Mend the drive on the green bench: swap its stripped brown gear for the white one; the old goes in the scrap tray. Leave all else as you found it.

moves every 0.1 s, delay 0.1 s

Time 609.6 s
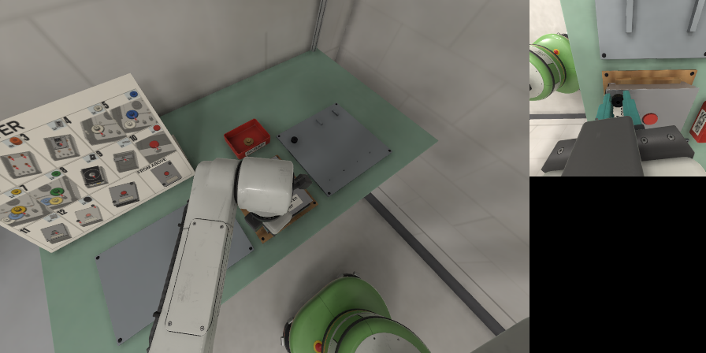C564 R498618278500600499431501573021e481561197 E466564

hold
hold
R500501500
hold
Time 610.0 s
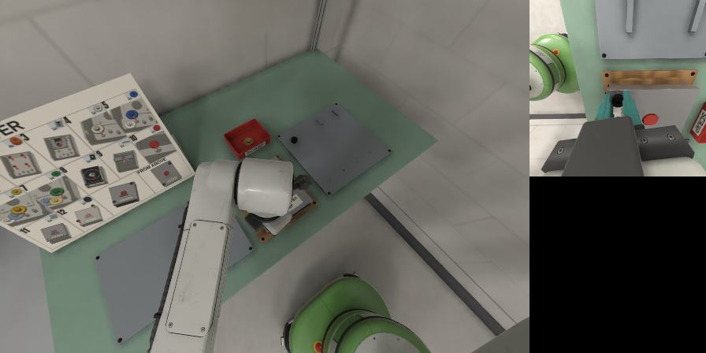C564 R498618278500600500431501573021e481561196 E466564

R500501500
R500501500
R500501500
R500501500
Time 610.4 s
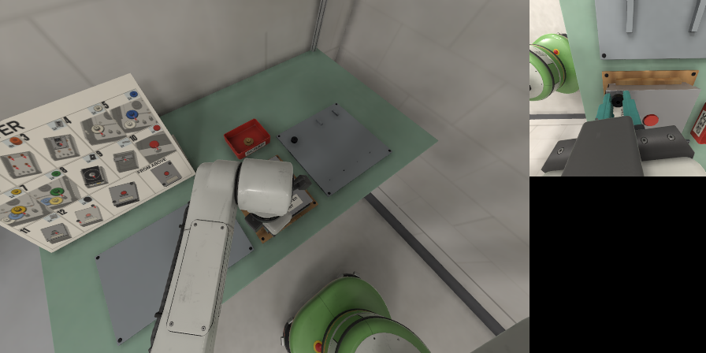C564 R498619278500600499431501573021e481561197 E466564

R500501500
R500501500
R500501500
R500501500
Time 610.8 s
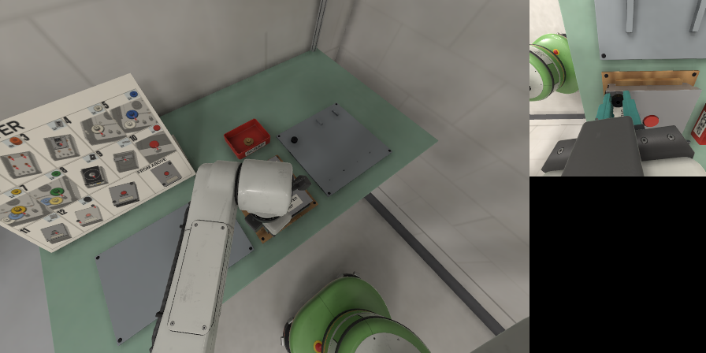C564 R498620278500600499431501573021e481562197 E466564

R500501500
hold
R501502500
hold
R500500500
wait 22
R501500500500501500500
R501500500500507500500
R500500500500513500500
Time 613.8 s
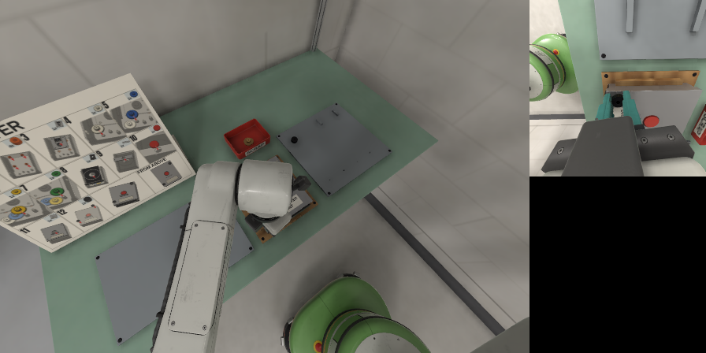C564 R498620278500600500432501573021e481562197 E466564

R500500500500516500500
R500500500500516500500
R500500500500516500500
R501500500500516500500
